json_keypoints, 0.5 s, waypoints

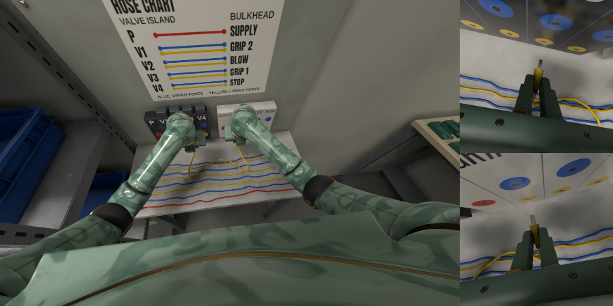R 497 -88 105, 37 1 -93, 0 -100 -1, 11. L 490 96 103, 38 0 -93, 0 -100 0, 11. Base. Camera 100 -8 635, 53 -6 -84, -12 -99 0
{"right": {"points": [452.2, -88.7, 216.4, 496.7, -72.1, 105.1, 496.9, -103.2, 104.8]}, "left": {"points": [444.9, 96.4, 214.0, 490.3, 80.7, 102.9, 490.4, 111.9, 102.9]}, "base": [0.0, 0.0, 0.000]}

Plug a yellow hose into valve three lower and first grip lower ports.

{"right": {"points": [478.4, -86.9, 215.9, 523.6, -76.0, 104.8, 523.6, -96.5, 104.7]}, "left": {"points": [472.6, 97.1, 214.9, 518.0, 87.0, 103.8, 518.1, 107.0, 103.8]}}
